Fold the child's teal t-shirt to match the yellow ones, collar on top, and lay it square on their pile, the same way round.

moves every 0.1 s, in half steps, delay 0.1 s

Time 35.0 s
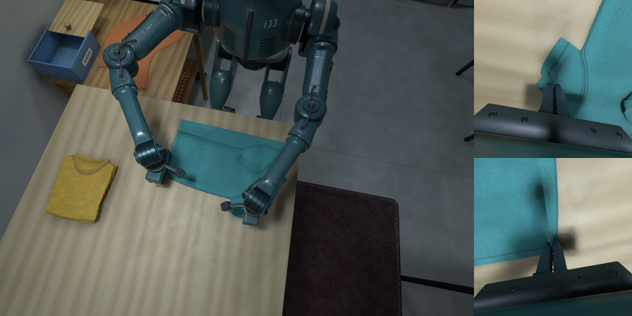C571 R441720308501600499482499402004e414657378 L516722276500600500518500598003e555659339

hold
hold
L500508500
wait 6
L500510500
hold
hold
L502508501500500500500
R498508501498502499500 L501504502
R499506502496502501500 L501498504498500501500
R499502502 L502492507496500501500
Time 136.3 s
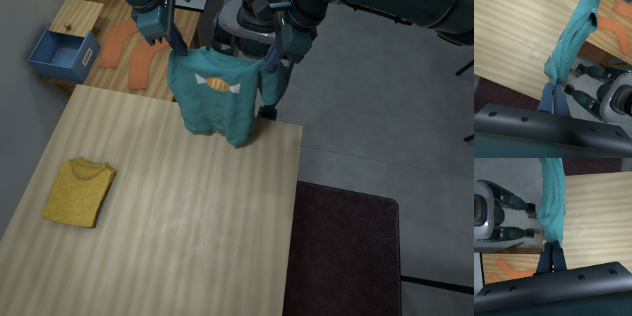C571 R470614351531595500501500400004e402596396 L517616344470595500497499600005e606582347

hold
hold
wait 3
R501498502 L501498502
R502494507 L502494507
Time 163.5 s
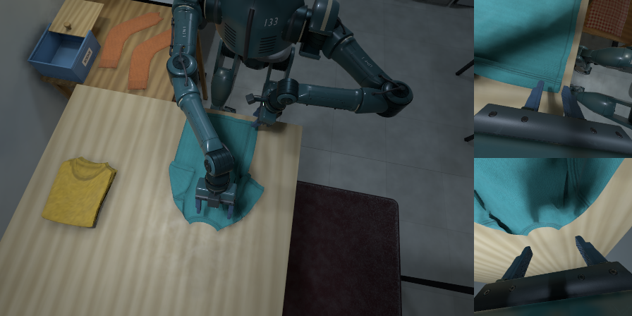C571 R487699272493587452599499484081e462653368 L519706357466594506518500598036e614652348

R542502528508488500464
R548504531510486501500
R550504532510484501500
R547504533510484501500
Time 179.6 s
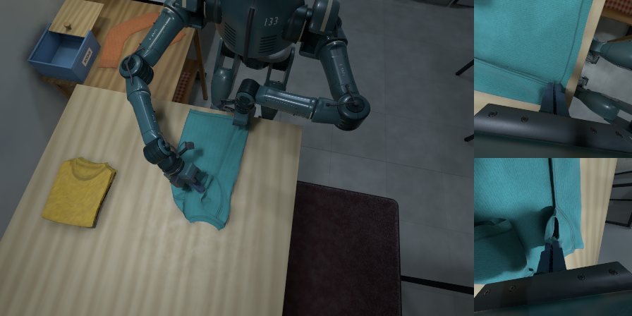C571 R474714293554577466578439485003e420673383 L505718360490599503518499598002e582653337

R498506501501500498500
L500500500
hold
hold
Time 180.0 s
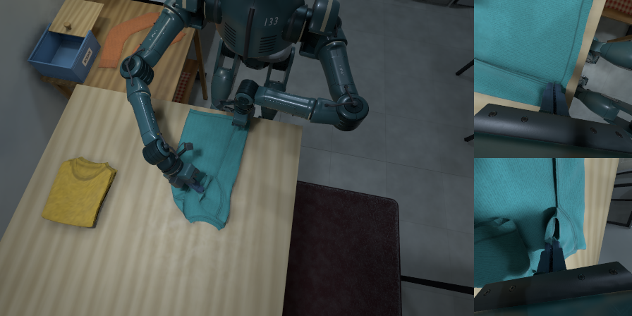C571 R473715293555576465577438486003e419675384 L504719360490599503518499598002e582653337

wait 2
R500496500
R502494499
R504492499 L502498501
R507490498499500502500
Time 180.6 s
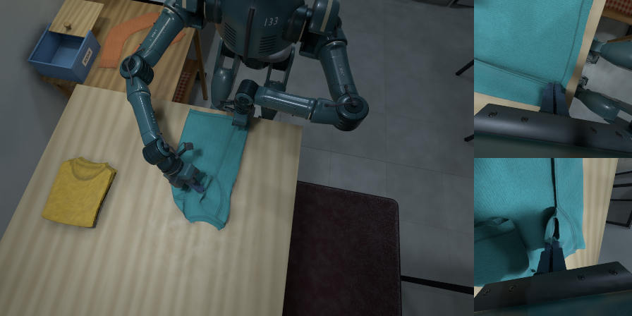C571 R474714293555576465577438486003e419674384 L504719360490599503518499598002e582653337

R511488499 L502496501
R513488497501500502500 L502496501
R515492498
R516494496 L502498501
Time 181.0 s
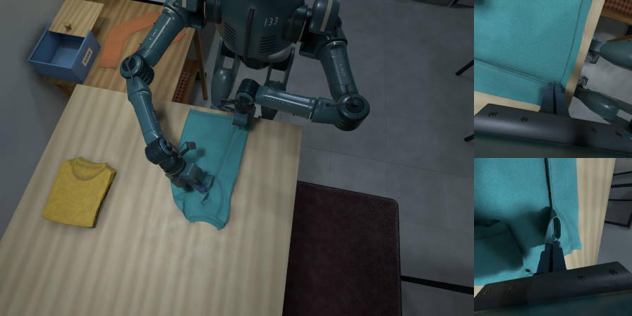C571 R476712293554577466578439485003e420673383 L505718360490599503518499598002e582653337

R518498494 L502500501
R520498495
R518500496 L502502499
R509502496
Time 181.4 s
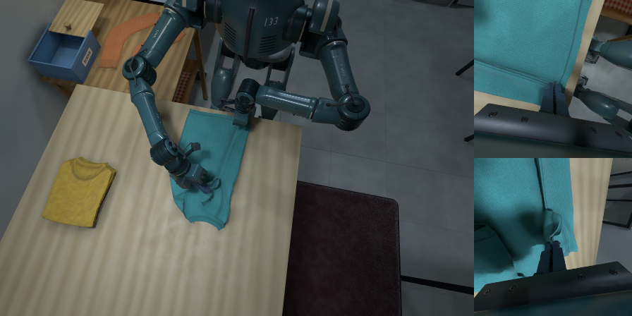C571 R480711292554577466578439485003e423672381 L505718360490599503518499598002e582653337

R503508497501500498500 L500502500
R500514500499500496500 L499504502
R499516502 L500504500
R498516501499500498500 L500504500
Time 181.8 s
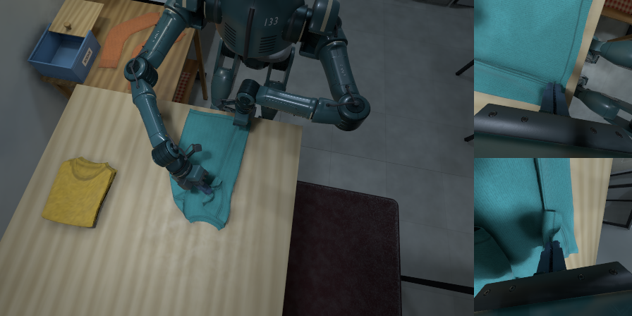C571 R480713291555576466577438485003e424673381 L505718360490599503518499598002e582653337

R498512499501500498500
R498508499
R500504500
R500502500
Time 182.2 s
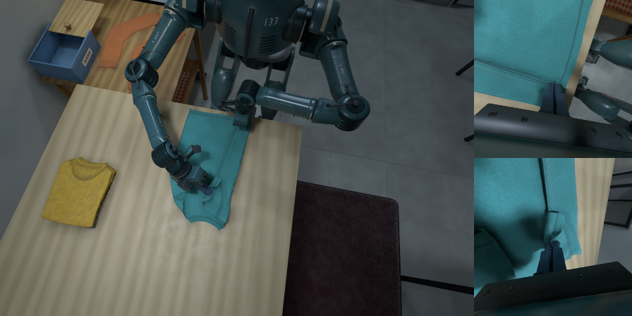C571 R480715291556576466576437485003e424675381 L505719360490599503518499598002e583653337

hold
hold
R500494500
R500488500 L502498501
R502480501499500502500 L504494499
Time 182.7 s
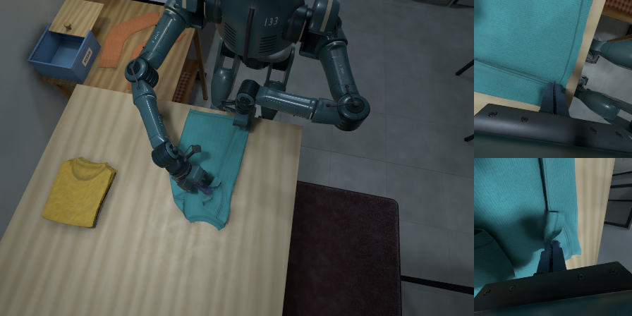C571 R480715291556576466576437485003e424675381 L505719360490599503518499598002e582653337

R506470502501500504500 L504492499499500502500
R510462501502500509500 L507490498
R515456500502500509500 L507488498499500502500
R519456499501500511500 L509486498501500502500
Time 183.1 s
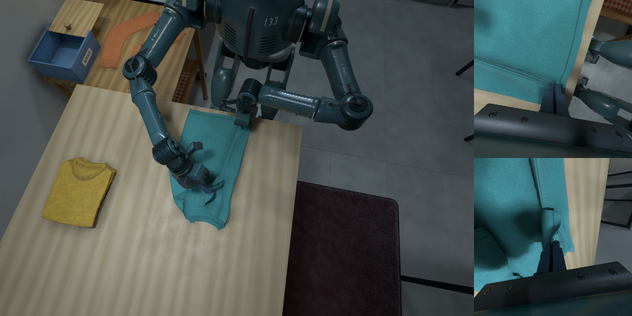C571 R481708292552578466579441485003e424671380 L506717360489599502518500598002e584653337

R524456496501500513500 L511488499501500502500
R532456496502500515500 L511490497
R539458494502502515500 L512492495499500502500
R541464492502502515500 L511492497
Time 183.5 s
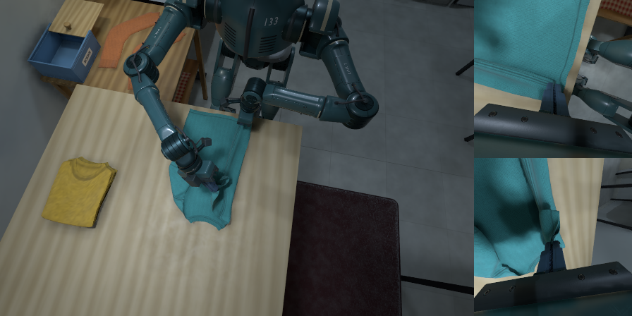C571 R487699291545583467584448484003e428663376 L508714359487599503518499598002e588652338

R543470493502502515500 L513492497501500504500
R545484493500500516500 L513494497
R550494492500500516500 L516494496501500502500
R550498490502502517500 L515496498
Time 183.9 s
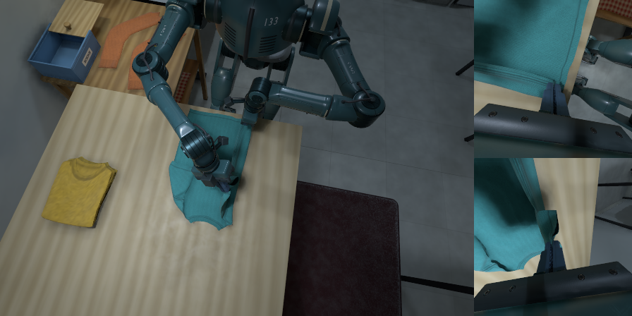C571 R497694289535588467589458483003e437656372 L511713359485599503518500598002e592651339

R548498492502502515500 L515496498499500502500
R543498493500500515500 L513498497
R536500495501500513500 L509498496501500502500
R524498496 L507500498
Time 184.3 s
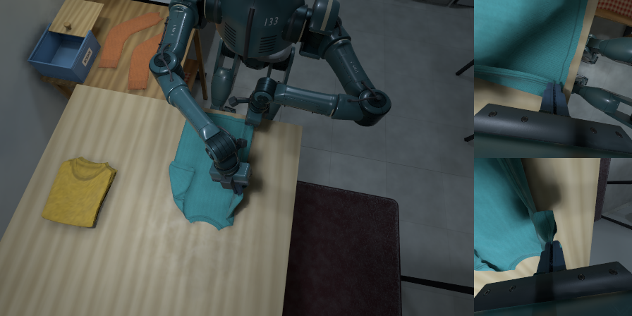C571 R506694288525591468593469482003e451652369 L514712358484599503518500598002e596651340

R513500497499500504500 L504500499
hold
R498502501501500498500 L498500501
R489502503501500496500
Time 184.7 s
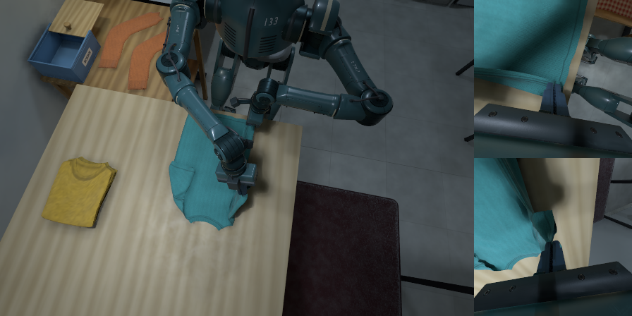C571 R509694287522592468594471482003e456651368 L515712358483598504518499598002e598652341

R481504503500500494500 L493502502
R474508504498500491500 L491502502499500498500
R468510504499500489500 L491504502
R465512505499500487500 L489504501
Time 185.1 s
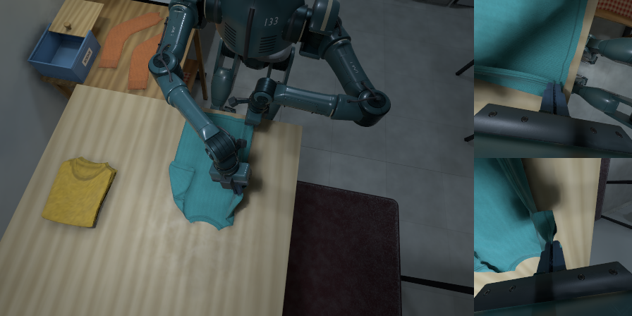C571 R505695288527591467592466482003e450653369 L513713358484599503518500598002e596652340

R465514505499498487500 L489504503501500498500
R465516505499498487500 L489504503
R464516505500500485500 L489506503499500498500
R465518505499500487500 L489506503
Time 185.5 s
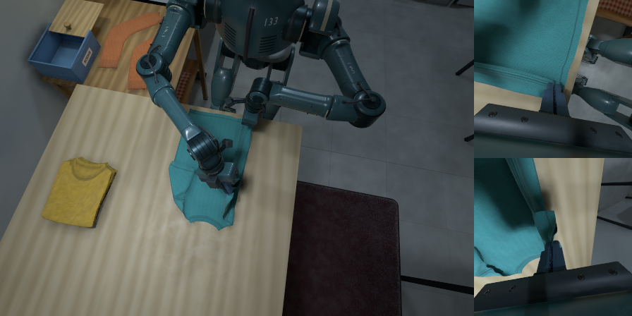C571 R497698289536587467589458483003e440657371 L511713359485599503518499598002e593652339

R467520506499500487500 L489506503501500498500
R469522506499500487500 L491506502501500498500
R467524506499498487500 L491508502
R468526504499498489500 L491508502499500498500
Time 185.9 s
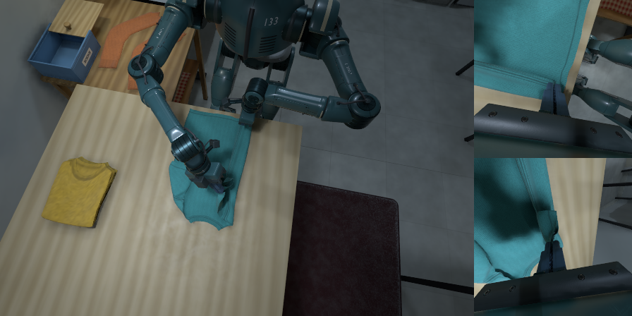C571 R490702290544584467585449483003e432663374 L509715359487599503518500598002e589652338

R470528505499500489500 L491508502e482496497
R472528505499500489500 L491510504
R474528506499500487500 L491510502501500498500
R478530505499500489500 L491510502
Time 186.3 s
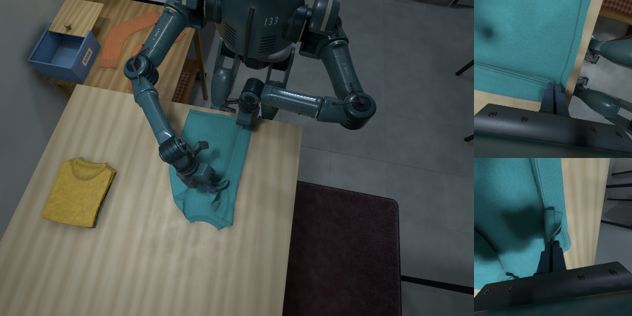C571 R484708291550580466580443485003e426668378 L507717360488599502518500598002e586652338

R481528503498500491500 L493508502501500498500
R485522502498500493500 L495508503
R489520503498500493500 L496506501
R493514502 L498504499498500499500
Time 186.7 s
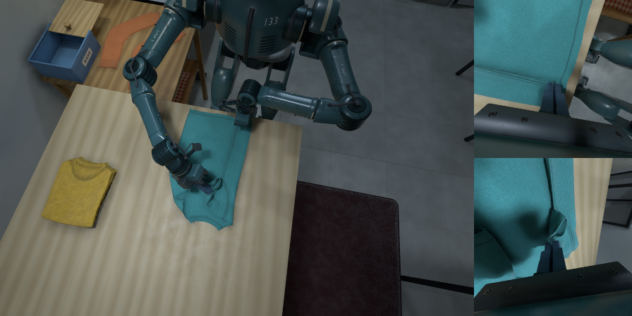C571 R480713292555576465577438485003e423673381 L506719360489599503518499598002e584653337

R496510501 L498502499
R498504499501500498500
R500502500
hold
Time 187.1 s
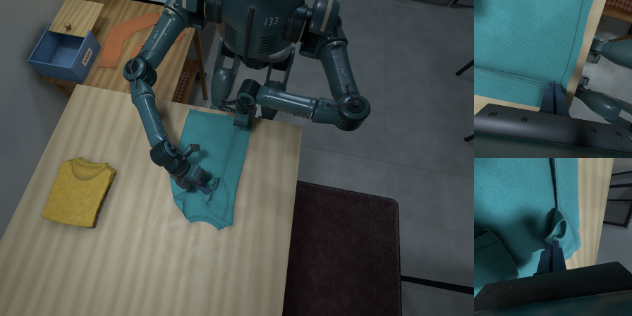C571 R479715292557575465575436486003e422675382 L506719360489599502518500598002e583653337

hold
hold
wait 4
R504496499500500500533 L500498500500500500533
R509490498 L500496500
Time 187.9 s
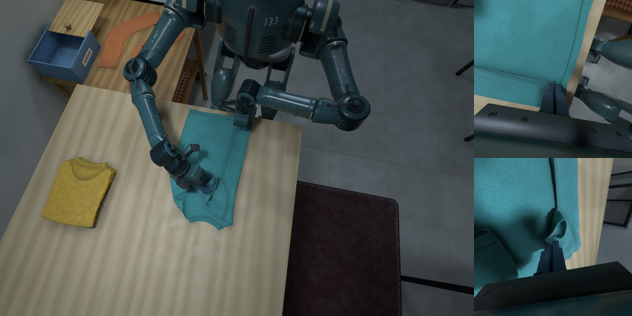C571 R479715292557575465575436486004e422675382 L506719360489599502518500598002e583653337

R511486499 L500496500
R508486500 L500496500
R504490501 L500494500
R499492502 L500492500
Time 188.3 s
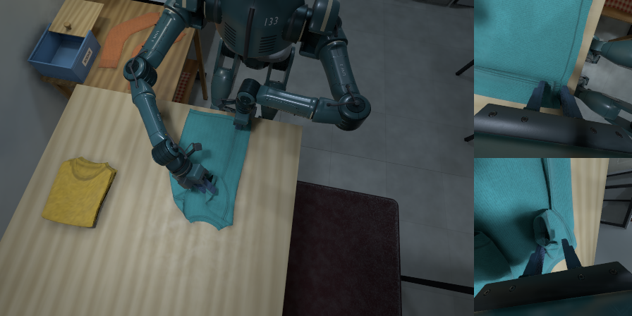C571 R481712292557575465575436486036e423674382 L506718360489599502518500598035e583653337

R496494501 L500492500
R496494501499500502500 L500492500
R493490504501500504500 L502488501502500501500
R490484508503498505500 L502482501
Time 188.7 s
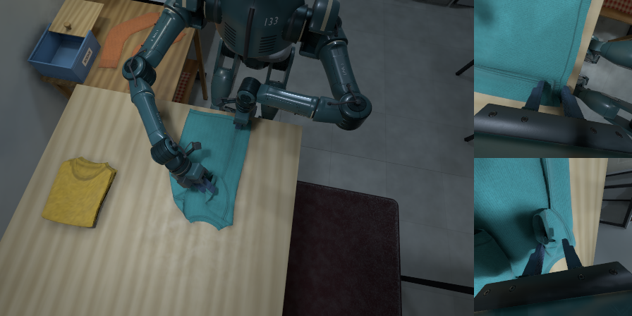C571 R480711292556575465576437486036e422673382 L505716360489599502518500598035e583652337

R485478510505498505500 L503476497501500502500
R480474511504498507500 L503472495501500504500
R477474519506498510500 L506470491502500507500
R471474525507498512500 L507468487502498507500
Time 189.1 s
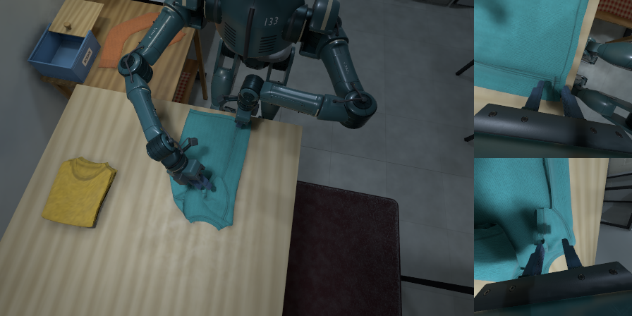C571 R476706295552579468580442485036e419668382 L506710359486599503518499598035e587650338

R466472535509498515500 L511466474502494507500
R462470542508498517500 L515466460502494509500
R460470551509496519500 L514470446501494511500
R458474557509496519500 L510474439501494511500
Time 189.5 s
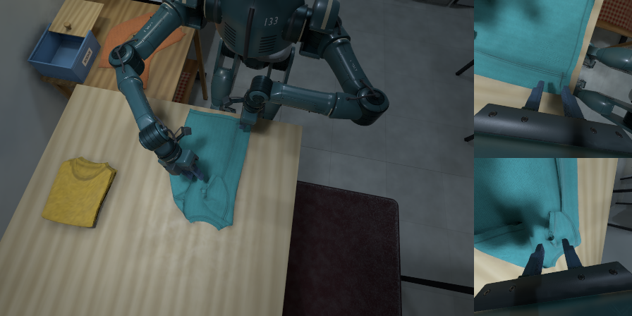C571 R470700302544586473585451483036e415664385 L509704353481598504515499599035e593648339

R461480562509496521500 L502484436500492508500
R465488563511496520500 L495492439500492506500
R473494565510496517500 L489496441501492504500
R476500566511498513500 L487498441501494504500e492498498
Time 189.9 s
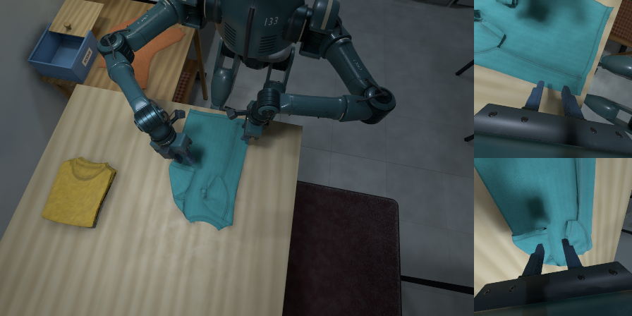C571 R462696315532593480592465483036e408659390 L509701340475597504509499600035e598649341

R478502569510498511500 L487498441499494504500
R479504571510498511500 L485498438499492504500
R485506575510498511500 L483500438499492504500
R487506575510498511500 L486502436499494504500
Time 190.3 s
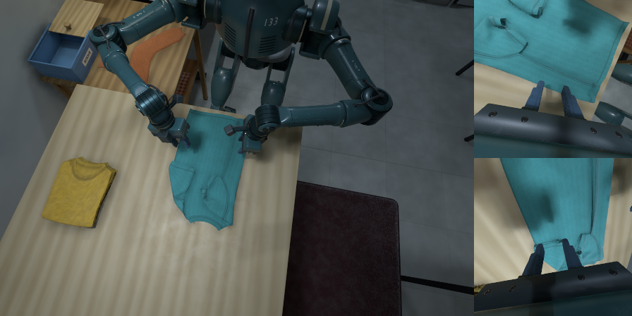C571 R457697330524596486595474482036e402657397 L506700327472596502504499600035e596649340

R490506576510498511500 L486500436499494504500
R495508575510498511500 L485498438501494504500
R499508574510498511500 L483500440499492502500
R502510571508500510500 L482504442499492502500
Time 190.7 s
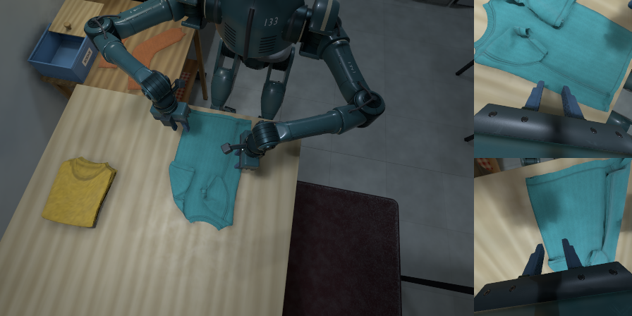C571 R456699346516598492597483482036e397656404 L503700314469595502500498600035e591651339

R505512567506500508500 L481508445
R507516562507500506500e489496520 L480512449498494501500
R508518556505500503500 L481516456498494499500
R506516549503500503500 L481516462
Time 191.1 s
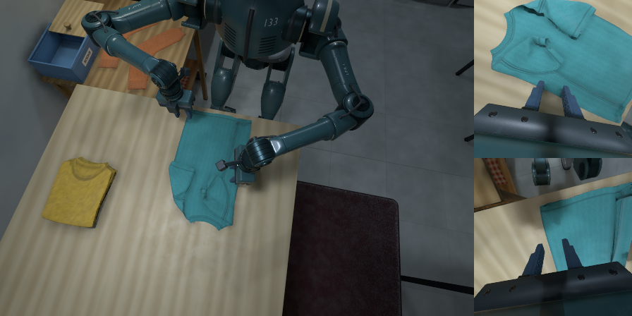C571 R457702361510599497598489481036e393656410 L498703302469595500495499600035e582653337

R505516543503498503500 L482514466500496500500
R505516535503498503500 L484512473
R505512528503500503500 L489510479
R505508522 L492508483498498499500
